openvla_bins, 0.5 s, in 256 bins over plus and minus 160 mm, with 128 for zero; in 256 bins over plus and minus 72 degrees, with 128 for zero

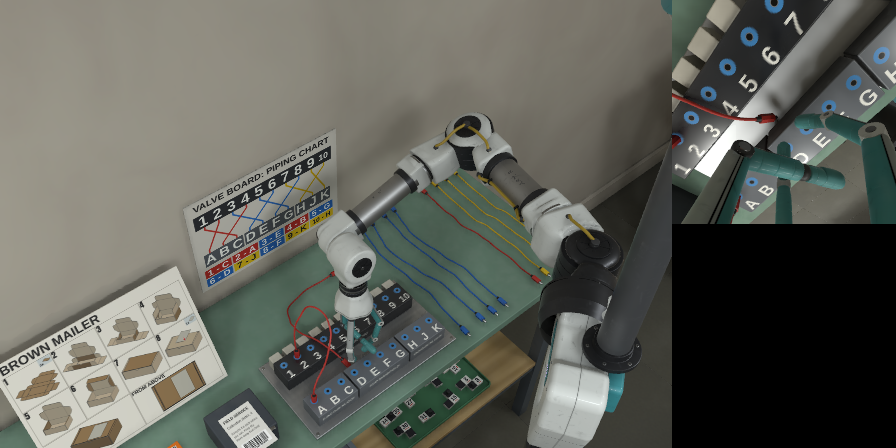R 44 286 1746, 4 75 66, 75 41 -52, 49, tips 0 53 154, 17 10 200, -17 10 199. Base. Camera 1565, -2 -67 -74

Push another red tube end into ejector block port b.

109 132 140 108 133 113 72 128 128 128 128 128 128 128 128 128 128 128 128
